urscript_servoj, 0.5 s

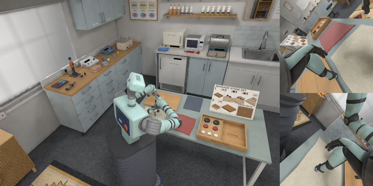R joints 67 7 -66 84 105 -78 -19, 327 180 109, 0 0 -100, -50 87 0, 64, tips 13 1 105, 18 78 106, 4 77 105. L joints 28 41 -8 96 99 -98 -9, 496 277 110, 0 -1 -100, -50 87 -1, 64, tips 13 -1 105, 18 -78 105, 3 -78 105. Torso joints 291. Base. Camera -417 -902 1296, 41 71 -57, 84 -54 -6
servoj([1.1652, 0.1292, -1.1451, 1.4620, 1.8288, -1.3608, -0.3382]) # right
rq_move(52) # right
set_thumb([0.013, 0.001, 0.105]) # right
set_index([0.018, 0.078, 0.106]) # right
set_middle([0.004, 0.077, 0.105]) # right
servoj([0.4822, 0.7173, -0.1371, 1.6730, 1.7235, -1.7093, -0.1617]) # left
rq_move(52) # left
set_thumb([0.013, -0.001, 0.105]) # left
set_index([0.018, -0.078, 0.105]) # left
set_middle([0.003, -0.078, 0.105]) # left
set_torso([0.291])
set_base([0.000, 0.000, 0.0000])

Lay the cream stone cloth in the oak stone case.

servoj([1.1684, 0.1208, -1.1444, 1.4475, 1.8305, -1.3618, -0.3427]) # right
set_thumb([0.013, 0.000, 0.105]) # right
servoj([0.4834, 0.7181, -0.1353, 1.6663, 1.7243, -1.7100, -0.1683]) # left
rq_move(50) # left
set_thumb([0.013, 0.000, 0.105]) # left
set_index([0.018, -0.078, 0.106]) # left
set_base([-0.014, 0.005, 0.0416])
